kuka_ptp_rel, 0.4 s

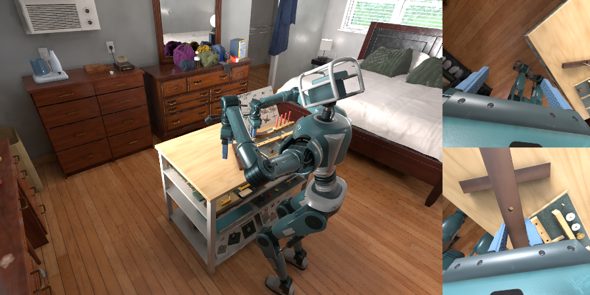R joints 96 36 -98 100 -86 85 16, 461 -135 162, 0 0 -100, 74 -67 0, 36. L joints 167 76 -132 112 -61 115 -121, 310 382 387, 0 0 -100, 39 -92 0, 110. Torso joints 377. Base. Camera -181 1126 978, 48 -68 -55, -81 -59 3

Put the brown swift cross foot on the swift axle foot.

R: PTP_REL {A1 -2.85, A2 -8.77, A3 -0.15, A4 -8.86, A5 -1.12, A6 -1.75, A7 2.83}
R: GRIP(0.3)
